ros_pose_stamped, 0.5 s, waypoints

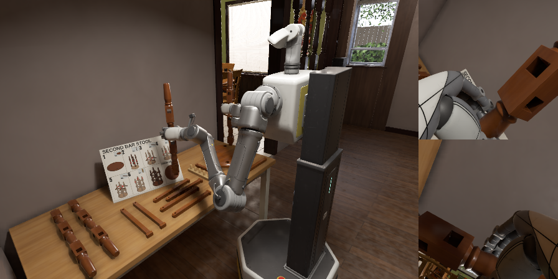R 586 -233 948, 39 -90 -18, 92 40 -1, 28, tips 15 27 134, 25 72 135, 6 72 135, -11 72 131. L 560 307 966, 80 -55 -26, -57 -82 0, 28, tips 15 -26 134, 26 -69 135, 7 -71 135, -11 -72 131. Base. Camera -435 1038 1411, 64 -66 -39, -73 -68 -4
right_pose: {position: {x: 0.5856, y: -0.2326, z: 0.9485}, orientation: {x: 0.420, y: 0.642, z: -0.355, w: 0.534}}
right_gripper: {position: 0.0284}
right_thumb: {thumb_x: 0.0148, thumb_y: 0.0275, thumb_z: 0.1336}
right_index: {index_x: 0.0249, index_y: 0.0722, index_z: 0.1353}
right_middle: {middle_x: 0.0062, middle_y: 0.0719, middle_z: 0.1352}
right_ring: {ring_x: -0.0109, ring_y: 0.0723, ring_z: 0.1312}
left_pose: {position: {x: 0.5601, y: 0.3070, z: 0.9658}, orientation: {x: 0.758, y: -0.234, z: 0.582, w: 0.182}}
left_gripper: {position: 0.0284}
left_thumb: {thumb_x: 0.0145, thumb_y: -0.0257, thumb_z: 0.1338}
left_index: {index_x: 0.0256, index_y: -0.0691, index_z: 0.1355}
left_middle: {middle_x: 0.0065, middle_y: -0.0713, middle_z: 0.1346}
left_ring: {ring_x: -0.0109, ring_y: -0.0718, ring_z: 0.1310}
base: {forward: 0.0000, left: 0.0000, turn_left: 0.000}

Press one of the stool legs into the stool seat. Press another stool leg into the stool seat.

right_pose: {position: {x: 0.6407, y: -0.2544, z: 0.9452}, orientation: {x: 0.498, y: 0.583, z: -0.422, w: 0.484}}
right_gripper: {position: 0.0135}
right_thumb: {thumb_x: 0.0128, thumb_y: 0.0555, thumb_z: 0.1246}
right_index: {index_x: 0.0227, index_y: 0.0562, index_z: 0.1303}
right_middle: {middle_x: 0.0063, middle_y: 0.0639, middle_z: 0.1321}
right_ring: {ring_x: -0.0109, ring_y: 0.0694, ring_z: 0.1307}
left_pose: {position: {x: 0.5599, y: 0.3073, z: 0.9663}, orientation: {x: 0.757, y: -0.234, z: 0.582, w: 0.182}}
left_gripper: {position: 0.0137}
left_thumb: {thumb_x: 0.0115, thumb_y: -0.0547, thumb_z: 0.1247}
left_index: {index_x: 0.0234, index_y: -0.0534, index_z: 0.1303}
left_middle: {middle_x: 0.0066, middle_y: -0.0614, middle_z: 0.1301}
left_ring: {ring_x: -0.0111, ring_y: -0.0696, ring_z: 0.1307}
base: {forward: -0.0001, left: -0.0002, turn_left: 0.000}
